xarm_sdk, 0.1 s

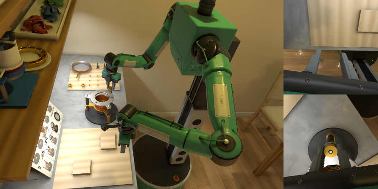R 481 -72 156, 0 -1 -100, -85 52 0, 27. L 445 409 201, 0 0 -100, -17 -99 0, 42. Base. Camera 562 965 1015, -21 -73 -65, -98 15 14
right.set_servo_cartesian([481.0, -71.9, 155.9, -179.9, -0.3, -121.4])
right.set_gripper_position(209)
left.set_servo_cartesian([444.7, 408.5, 201.1, -179.8, 0.0, -9.7])
left.set_gripper_position(323)
base.move(0.0, 0.0, 0.0)

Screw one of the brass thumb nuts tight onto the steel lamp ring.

right.set_servo_cartesian([481.2, -71.3, 154.1, -179.9, -0.3, -107.0])
right.set_gripper_position(293)
left.set_servo_cartesian([445.1, 408.5, 201.0, -179.7, 0.1, -9.7])
